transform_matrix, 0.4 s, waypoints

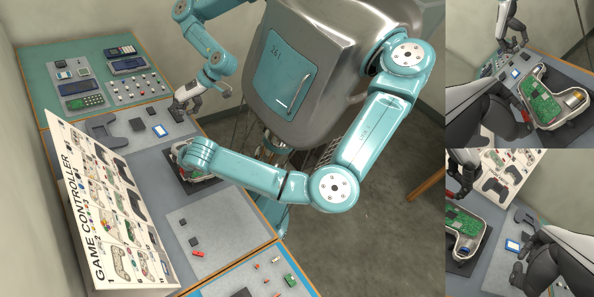R 330 -160 68, 0 0 -100, 95 -32 0, 0, tips 17 36 106, 18 58 108, 7 44 74. L 431 26 51, 0 0 -100, 0 100 0, 14, tips 16 -26 124, 15 -67 125, 6 -44 66. Base. Camera 687 462 756, -44 -49 -76, -84 52 15
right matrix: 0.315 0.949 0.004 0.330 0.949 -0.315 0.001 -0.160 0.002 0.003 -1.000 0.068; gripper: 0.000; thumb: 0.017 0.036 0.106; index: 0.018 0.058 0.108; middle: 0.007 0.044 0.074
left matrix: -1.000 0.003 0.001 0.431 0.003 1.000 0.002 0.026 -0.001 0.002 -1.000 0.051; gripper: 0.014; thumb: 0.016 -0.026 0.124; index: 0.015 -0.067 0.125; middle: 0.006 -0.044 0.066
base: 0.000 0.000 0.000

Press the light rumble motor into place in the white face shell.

left matrix: -1.000 0.011 0.001 0.428 0.011 1.000 0.002 0.026 -0.001 0.002 -1.000 0.044; gripper: 0.000; thumb: 0.016 -0.030 0.123; index: 0.016 -0.063 0.125
